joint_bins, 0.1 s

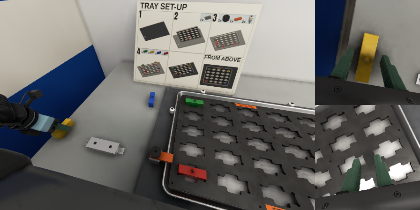R joints 25 73 25 125 -112 96 37, 436 -488 140, 48 -12 -87, -22 -98 1, 24. L joints 102 105 -88 135 -109 60 33, 360 459 19, 37 1 -93, -3 -100 -2, 49. Torso joints 404. Base. Camera 192 17 432, 66 15 -73, 22 -98 0

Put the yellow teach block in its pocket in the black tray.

128 128 128 128 128 128 128 57 128 128 128 128 128 128 128 96 128 128 128 128
